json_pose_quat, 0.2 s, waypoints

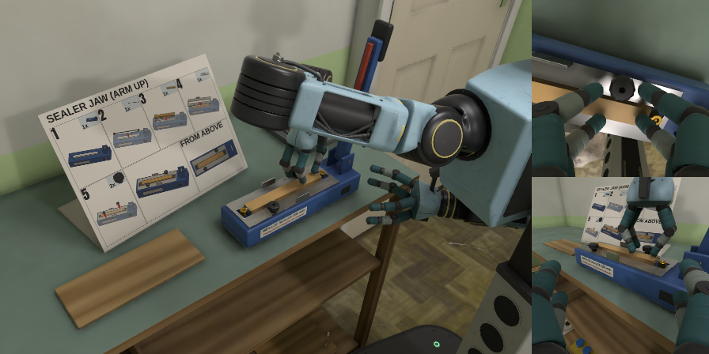R 206 196 93, 56 83 -2, 83 -56 1, 112, tips 19 -66 131, 19 66 131, -19 66 131, -19 -66 131. L 343 300 86, 0 1 -100, 50 -86 -1, 33, tips 19 24 131, 19 -24 131, -19 -23 131, -19 24 131. Base. Camera -430 750 757, 71 -33 -62, -39 -92 4
{"right": {"position": [0.206, 0.196, 0.093], "rotation": [0.328, -0.628, -0.337, -0.620], "gripper": 0.112, "thumb": [0.019, -0.066, 0.131], "index": [0.019, 0.066, 0.131], "middle": [-0.019, 0.066, 0.131], "ring": [-0.019, -0.066, 0.131]}, "left": {"position": [0.343, 0.300, 0.086], "rotation": [0.003, -0.965, -0.261, 0.000], "gripper": 0.033, "thumb": [0.019, 0.024, 0.131], "index": [0.019, -0.024, 0.131], "middle": [-0.019, -0.023, 0.131], "ring": [-0.019, 0.024, 0.131]}, "base": [0.000, 0.000, 0.000]}

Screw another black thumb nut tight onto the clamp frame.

{"right": {"position": [0.206, 0.196, 0.092], "rotation": [0.328, -0.627, -0.338, -0.620]}, "left": {"position": [0.349, 0.293, 0.087], "rotation": [0.002, -0.878, -0.479, 0.001], "thumb": [0.019, 0.025, 0.131], "index": [0.019, -0.025, 0.131], "middle": [-0.019, -0.024, 0.131], "ring": [-0.019, 0.023, 0.130]}}
